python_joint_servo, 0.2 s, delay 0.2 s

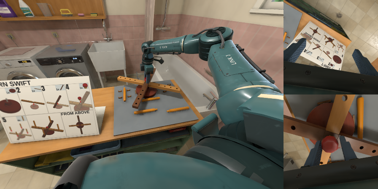R joints 107 42 -124 68 -69 75 126, 567 -342 117, 0 1 -100, -96 29 0, 42. L joints -14 147 49 86 146 -107 38, 354 220 491, 0 0 -100, 0 100 0, 110. Torso joints 443. Base. Head -29 43. Camera 101 -41 495, 63 -36 -69, -49 -87 0
right.servo_j([1.864, 0.727, -2.158, 1.182, -1.205, 1.304, 2.204])
right.gripper.move(0.042)
left.servo_j([-0.237, 2.562, 0.849, 1.507, 2.555, -1.870, 0.670])
left.gripper.move(0.110)
torso.move(0.443)
base.move(0.000, 0.000, 0.000)
head.move(-0.511, 0.757)

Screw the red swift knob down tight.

right.servo_j([1.816, 0.745, -2.065, 1.179, -1.275, 1.344, 1.293])
